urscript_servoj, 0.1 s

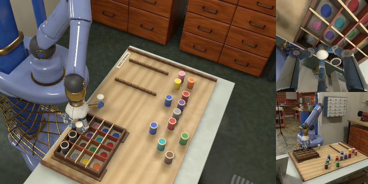R joints -28 30 -71 127 39 49 16, 352 -186 70, 0 -1 -100, 11 -99 1, 28, tips 0 -21 146, 19 11 146, -19 11 146. Torso joints 467. Base. Camera 849 -806 1172, -25 61 -75, 90 43 6
servoj([-0.4825, 0.5273, -1.2392, 2.2239, 0.6734, 0.8482, 0.2706])
rq_move(206)
set_thumb([0.000, -0.021, 0.146])
set_index([0.019, 0.011, 0.146])
set_middle([-0.019, 0.011, 0.146])
set_torso([0.467])
set_base([0.000, 0.000, 0.0000])

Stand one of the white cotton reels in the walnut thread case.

servoj([-0.4723, 0.5304, -1.2269, 2.2281, 0.6830, 0.8380, 0.2629])
rq_move(229)
set_thumb([0.000, -0.022, 0.146])
set_index([0.020, 0.011, 0.146])
set_middle([-0.020, 0.011, 0.146])
set_base([0.000, 0.000, 0.0001])
